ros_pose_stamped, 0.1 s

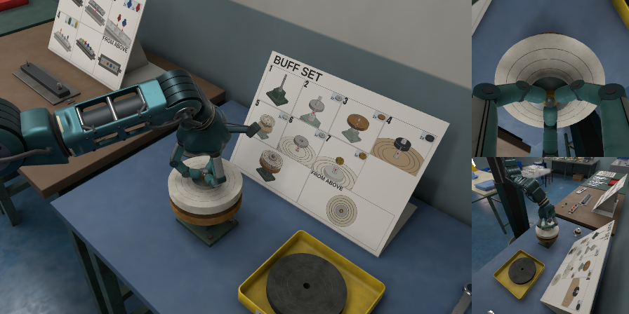R 540 77 139, 0 0 -100, -74 -67 0, 14, tips 0 -15 135, 13 8 136, -13 8 136. Base. Camera 384 -525 726, 26 71 -65, 94 -33 2
pose: {position: {x: 0.5402, y: 0.0768, z: 0.1386}, orientation: {x: -0.915, y: 0.404, z: -0.001, w: 0.002}}
gripper: {position: 0.0138}
thumb: {thumb_x: 0.0000, thumb_y: -0.0151, thumb_z: 0.1353}
index: {index_x: 0.0130, index_y: 0.0075, index_z: 0.1357}
middle: {middle_x: -0.0134, middle_y: 0.0078, middle_z: 0.1359}
base: {forward: 0.0000, left: 0.0000, turn_left: 0.000}

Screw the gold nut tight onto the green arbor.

pose: {position: {x: 0.5407, y: 0.0777, z: 0.1385}, orientation: {x: -0.861, y: 0.509, z: -0.001, w: 0.001}}
gripper: {position: 0.0000}
thumb: {thumb_x: 0.0000, thumb_y: 0.0018, thumb_z: 0.1214}
index: {index_x: -0.0110, index_y: -0.0055, index_z: 0.1127}
middle: {middle_x: 0.0106, middle_y: -0.0052, middle_z: 0.1129}
